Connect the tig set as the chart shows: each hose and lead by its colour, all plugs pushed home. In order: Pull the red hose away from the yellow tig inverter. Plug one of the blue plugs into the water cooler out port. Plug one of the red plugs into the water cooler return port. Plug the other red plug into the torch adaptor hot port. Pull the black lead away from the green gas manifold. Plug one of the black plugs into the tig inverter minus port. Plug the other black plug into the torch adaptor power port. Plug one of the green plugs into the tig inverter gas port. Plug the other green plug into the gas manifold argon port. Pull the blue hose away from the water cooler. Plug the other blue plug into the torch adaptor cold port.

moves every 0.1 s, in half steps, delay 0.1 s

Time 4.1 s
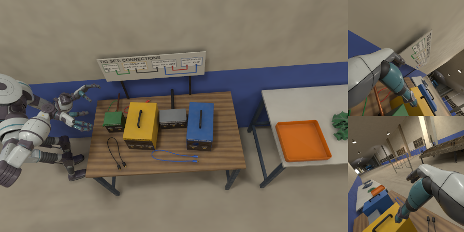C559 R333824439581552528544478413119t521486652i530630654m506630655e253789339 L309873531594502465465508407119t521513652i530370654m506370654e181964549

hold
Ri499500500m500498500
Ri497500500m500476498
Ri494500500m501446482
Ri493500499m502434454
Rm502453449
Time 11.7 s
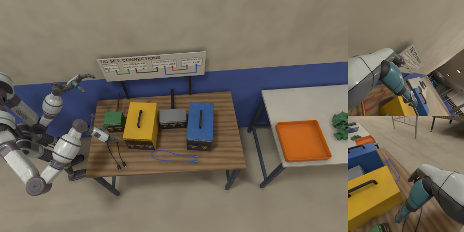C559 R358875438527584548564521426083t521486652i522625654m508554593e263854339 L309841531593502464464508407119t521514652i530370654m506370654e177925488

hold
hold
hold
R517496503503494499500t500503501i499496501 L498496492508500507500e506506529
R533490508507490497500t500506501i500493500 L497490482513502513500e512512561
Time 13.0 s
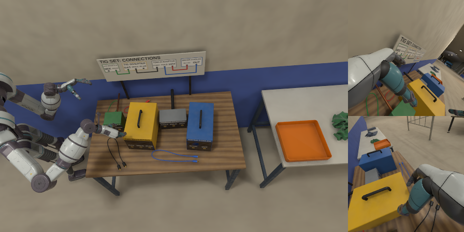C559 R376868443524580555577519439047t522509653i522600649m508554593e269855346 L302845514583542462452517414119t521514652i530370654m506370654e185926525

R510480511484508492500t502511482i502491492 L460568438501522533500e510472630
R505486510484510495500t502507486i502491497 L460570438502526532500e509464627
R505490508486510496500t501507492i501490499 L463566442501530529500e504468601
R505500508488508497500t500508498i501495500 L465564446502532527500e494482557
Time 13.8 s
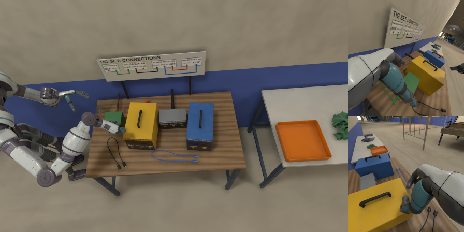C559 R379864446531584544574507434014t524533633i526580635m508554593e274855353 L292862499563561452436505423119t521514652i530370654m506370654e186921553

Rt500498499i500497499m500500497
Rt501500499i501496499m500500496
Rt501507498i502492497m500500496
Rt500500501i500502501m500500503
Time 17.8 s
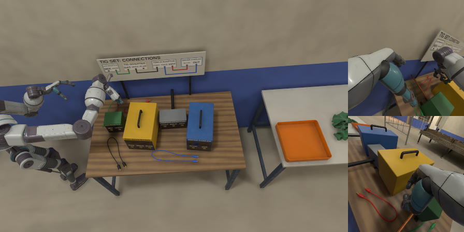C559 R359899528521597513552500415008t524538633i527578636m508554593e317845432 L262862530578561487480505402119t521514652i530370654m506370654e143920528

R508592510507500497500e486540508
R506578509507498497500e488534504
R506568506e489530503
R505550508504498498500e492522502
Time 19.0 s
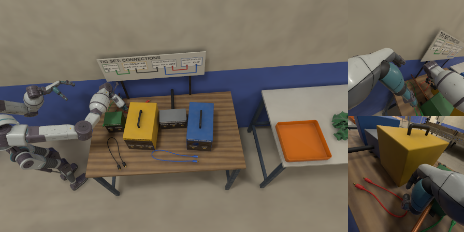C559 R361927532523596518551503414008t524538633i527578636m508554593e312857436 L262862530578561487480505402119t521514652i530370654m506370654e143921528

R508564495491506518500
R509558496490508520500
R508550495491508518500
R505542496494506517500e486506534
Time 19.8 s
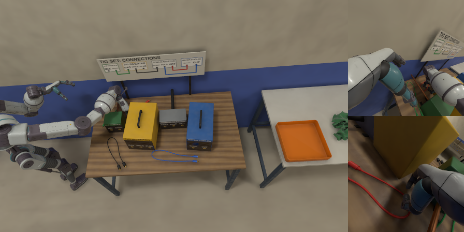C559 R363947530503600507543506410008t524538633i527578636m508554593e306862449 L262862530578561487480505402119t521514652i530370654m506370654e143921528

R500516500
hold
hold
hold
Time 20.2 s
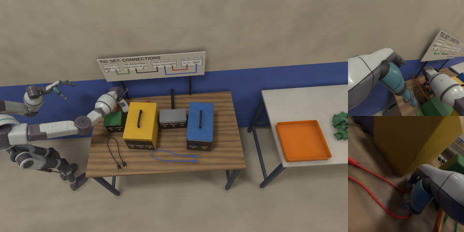C559 R363950530502600507543506410008t524538633i527578636m508554593e305864450 L262862530578561487480505402119t521514652i530370654m506370654e143921528

hold
R500506500
R500510500
R500512500
R499510502498500499500
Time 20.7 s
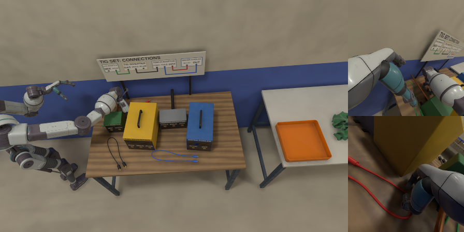C559 R363951530503600508543506410008t524538633i527578636m508554593e305864451 L262862530578561487480505402119t521514652i530370654m506370654e143921528

R500510500
R498512499
R500500500
hold
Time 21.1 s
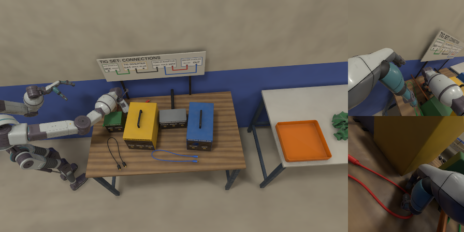C559 R363953530503600507543505410007t524538633i527578635m508554593e304865452 L262862529578561487480505402119t521514652i530370654m506370654e143921528

Ri499501501
hold
hold
hold
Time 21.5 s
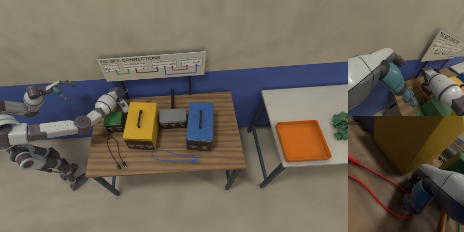C559 R363953530503600507543505410007t524538633i526578635m508554593e304865452 L262862530578561487480505402119t521514652i530370654m506370654e143921528

R501500498t500502500i500497500
Rt500505500i500495500
Ri501495500
Rt500504500i501495500
Rt500503500i501495500
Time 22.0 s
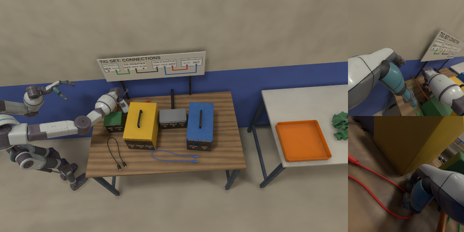C559 R363953530503600507543505410001t524542633i527574635m508554593e304865451 L262862530578561487480505402119t521514652i530370654m506370654e143921528

Rt500503500i500495500
Rt500503500i500495500
Rt500504500i500495500
Rt500504499i501495499
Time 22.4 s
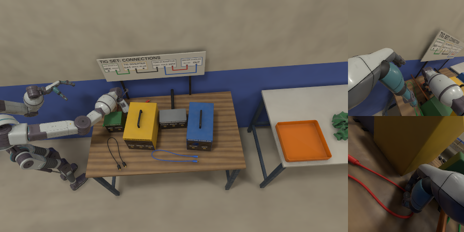C559 R363953530503600507543505410000t524545634i527568636m508554593e304865451 L262862530578561487480505402119t521514652i530370654m506370654e143921528

R500502500t500505499i501494498
R500504500t501502499i501498499
Rt501504497i501495497m500500498
Rt501507496i501493496m500499496
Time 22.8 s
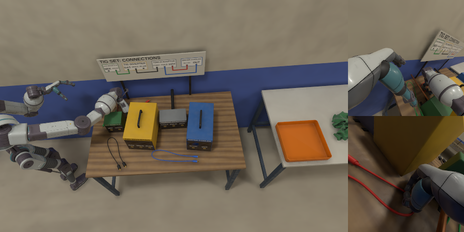C559 R363952530503600507543505410000t524547634i528567636m508554593e304865451 L262862530578561487480505402119t521514652i530370654m506370654e143921528

Rt501508496i501492496
Rm500500496
R500500500m500500496
R500494500501498498500t502513493i503487492m500500496
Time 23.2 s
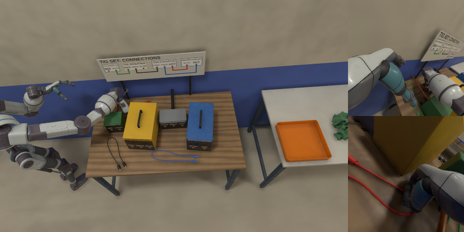C559 R363953530503600507543505410000t524547633i528566636m509554589e304865451 L262862530578561487480505402119t521514652i530370654m506370654e143921528

R501482503502498497500t503520489i504482488m500500496
R501472503503496495500t503521488i504481487m500500496
R500468504504496493500m500500496
R499470502504496493500
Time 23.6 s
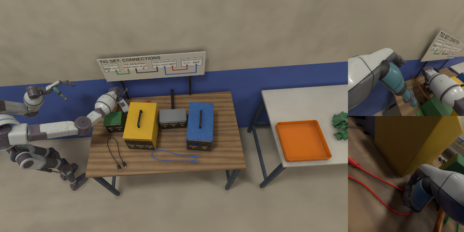C559 R363949531505600508545505411000t524548633i528566636m509554583e306864449 L262862530578561487480505402119t521514652i530370654m506370654e143921528

R499470502504496493500m500501497
R499476502503496495500
Rm500502498
hold
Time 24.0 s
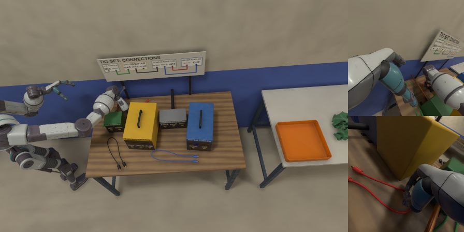C559 R363943531510599511548505412000t524548633i528566636m509555579e308862444 L262862530578561487480505402119t521514652i530370654m506370654e143921528

hold
hold
hold
hold
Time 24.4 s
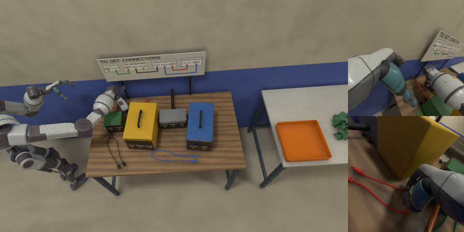C559 R363943531510599511548505412000t524548633i528566636m509556578e308862444 L262862530578561487480505402119t521514652i530370654m506370654e143921528

R500474500
R500444500
R500416500501498498500i504480486e521462480
R495408497501496498500e523458477
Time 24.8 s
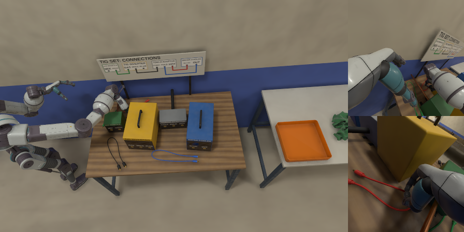C559 R363937531510599511548505412000t524548633i528566637m509556578e309860443 L262862530578561487480505402119t521514652i530370654m506370654e143921528

R494398499502494497500e523458474
R494394499502494497500e522458476
R494394499502492497500e522456476
R494394499502490497500e519458476
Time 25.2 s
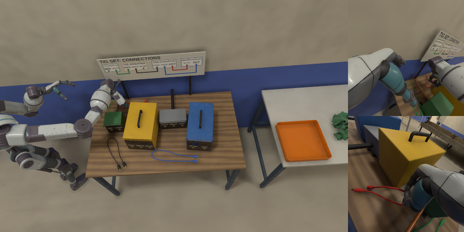C559 R362916531513598513551505414000t524548633i528566637m509556578e314852437 L262862529578561487480505402119t521514652i530370654m506370654e143921528

R494392499502488497500e517456475
R494390499502486497500e517454475
R492394498504482498500e517456473
R494394499504480498500e515456472
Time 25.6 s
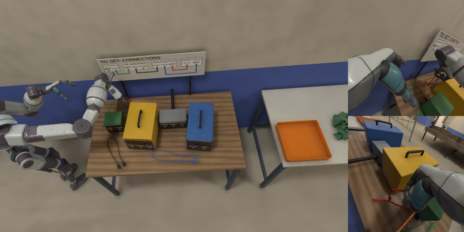C559 R361896531514598516558505418000t524548633i528566637m509556578e318842432 L262862530578561487480505402119t521514652i530370654m506370654e143921528

R498390499504478498500e513452471
R498394499504474498500e512454472
R498394499503472499500e510454471
R500392500503472499500e508454475
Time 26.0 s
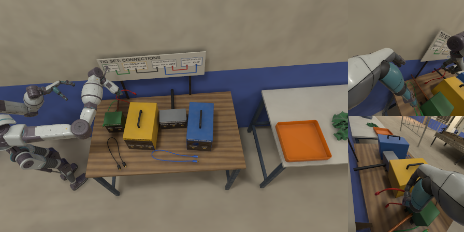C559 R360871530513597521571506430000t524548633i528566637m509556578e321833425 L262862530578561487480505402119t521514652i530370654m506370654e143921528

R503390499503472499500e507452476
R503392499502470501500e506454478
R503394499502468501500e506456478
R503392499502466501500e504456479
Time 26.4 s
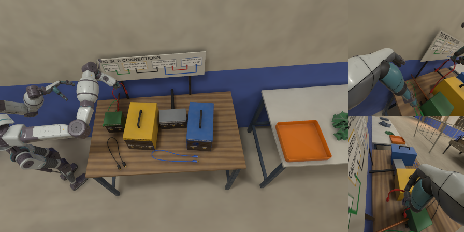C559 R360851531509596525583506444000t524548633i528566637m509556578e323823421 L262862530578561487480505402119t521514652i530370654m506370654e143921528

R500394500502466501500e501458482
R497394501503468499500e500458484
R493402500503468499500e501464487
R488406500503466499500e501468487
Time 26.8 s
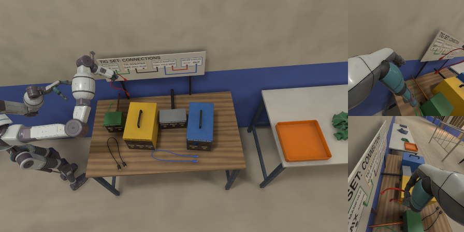C559 R360826531502596527595507469000t524548633i528566637m509556578e323813417 L262862530578561487480505402119t521514652i530370654m506370654e143920528

R481408500504466500500e498468487
R477414500505468499500e498472487
R471418499507468497500e498474487
R465432500504468498500
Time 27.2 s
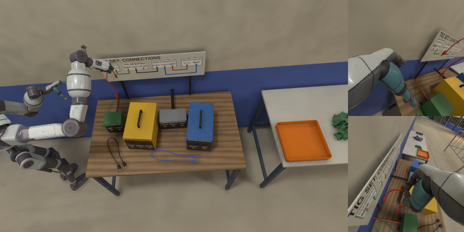C559 R356806531496596529600507493000t524548633i528566637m509556578e323806415 L262862530578561487480505402119t521514652i530370654m506370654e143920528

R464438502505470499500t503520488
R464456502505472499500
R465478500505476499500
R468490499505478499500
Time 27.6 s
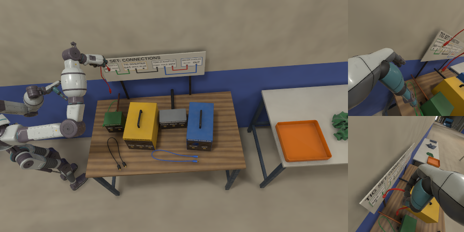C559 R349795531491595530599505513000t524548633i528566637m509556578e323804413 L262862530578561487480505402119t521514652i530370654m506370654e143921528

R471498499505482499500
R474500501505484499500
R478502501504488500500
R485500502503490499500
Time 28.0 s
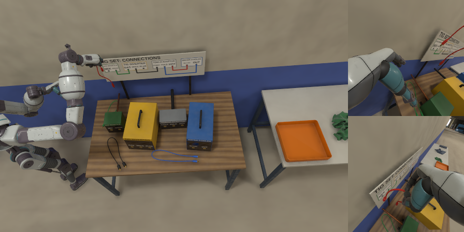C559 R342793531489594531596503528000t524548633i528566637m509556578e323805409 L262862530578561487480505402119t521514652i530370654m506370654e143921528

R490498501503492499500
R493500500502494501500
R496500500
hold
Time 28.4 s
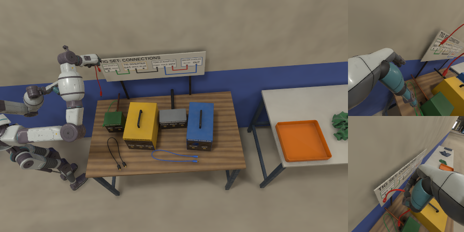C559 R339793531487594532594501534000t524548633i528566637m509556578e323806408 L262862530578561487480505402119t521514652i530370654m506370654e143920528

hold
hold
hold
hold
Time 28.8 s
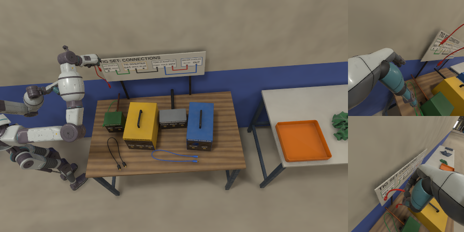C559 R339793531486594532594502535000t524548633i528566637m509556578e323806408 L262862530578561487480505402119t521514652i530370654m506370654e143921528

hold
hold
hold
hold
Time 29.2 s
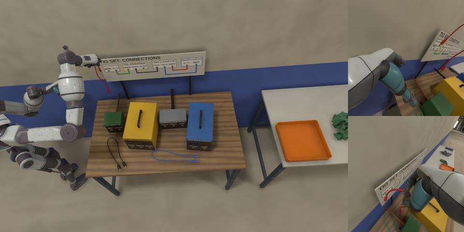C559 R339793531486594532594502535000t524548633i528566637m509556578e323806408 L262862530578561487480505402119t521514652i530370654m506370654e143921528

hold
hold
hold
hold
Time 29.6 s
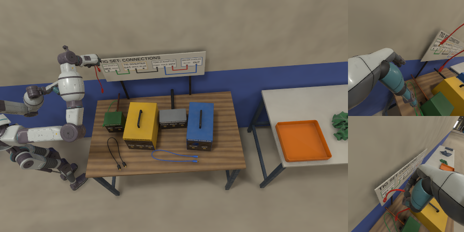C559 R339793531486594532594502535000t524548633i528566637m509556578e323806408 L262862530578561487480505402119t521514652i530370654m506370654e143921528

hold
hold
hold
hold
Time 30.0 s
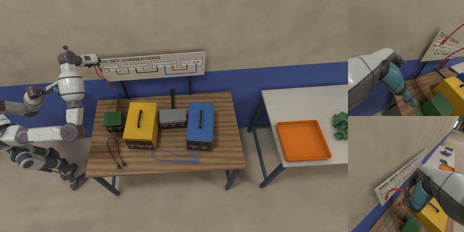C559 R339793531486594532594502535000t524548633i528566637m509556578e323806408 L262862530578561487480505402119t521514652i530370654m506370654e143921528

hold
hold
hold
hold
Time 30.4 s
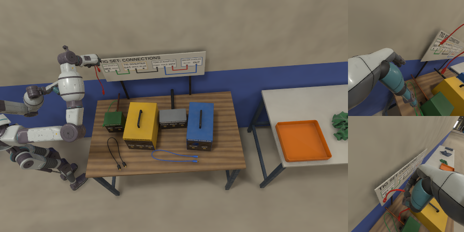C559 R339793531486594532594502535000t524548633i528566637m509556578e323806408 L262862530578561487480505402119t521514652i530370654m506370654e143921528

hold
hold
hold
hold
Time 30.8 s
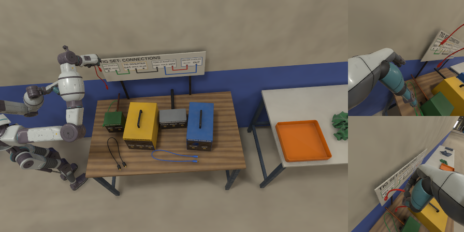C559 R339793531486594532594502535000t524548633i528566637m509556578e323806408 L262862530578561487480505402119t521514652i530370654m506370654e143921528

hold
hold
hold
hold
